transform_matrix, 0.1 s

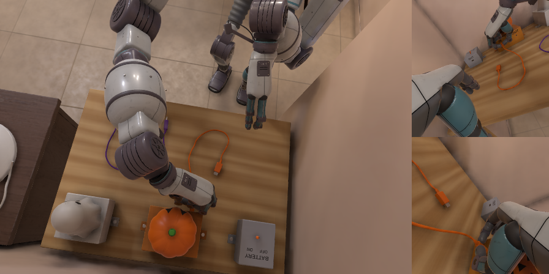R 886 78 39, 36 16 -92, -20 98 9, 0, tips 26 42 134, 28 70 137, 9 56 79. L 542 101 62, 14 8 -99, -87 -46 -17, 119, tips 21 14 152, 30 -130 154, 6 -130 154. Base. Camera 935 65 793, -31 -5 -95, -41 91 9
right matrix: -0.911 -0.202 0.359 0.886 -0.153 0.975 0.159 0.078 -0.382 0.089 -0.920 0.039; gripper: 0.000; thumb: 0.026 0.042 0.134; index: 0.028 0.070 0.137; middle: 0.009 0.056 0.079
left matrix: 0.468 -0.872 0.145 0.542 -0.884 -0.461 0.080 0.101 -0.003 -0.165 -0.986 0.062; gripper: 0.119; thumb: 0.021 0.014 0.152; index: 0.030 -0.130 0.154; middle: 0.006 -0.130 0.154
base: 0.000 0.000 0.000

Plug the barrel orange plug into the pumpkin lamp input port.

right matrix: -0.911 -0.202 0.360 0.887 -0.154 0.975 0.158 0.078 -0.384 0.089 -0.919 0.040; gripper: 0.002; thumb: 0.026 0.041 0.134; index: 0.028 0.072 0.137
